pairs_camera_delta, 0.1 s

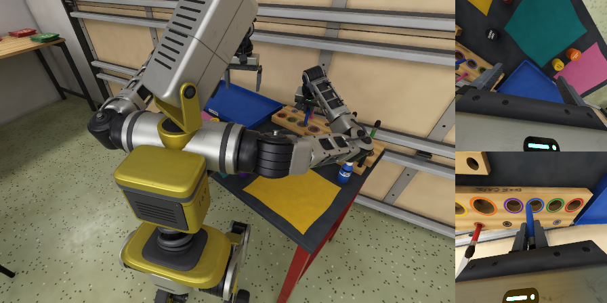R 351 -176 978, 23 44 87, -87 -31 38, 14. L 59 -256 881, 3 75 66, -96 -16 22, 110. Base. Camera 648, -3 -75 -66

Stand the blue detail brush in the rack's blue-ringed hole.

R: position x=-20 y=-28 z=+32 rotation rx=+0.2 ry=-2.0 rz=-2.3 grip=-4 | L: position x=+0 y=+0 z=+0 | base forward=+0 left=+0 turn_left=+0.0
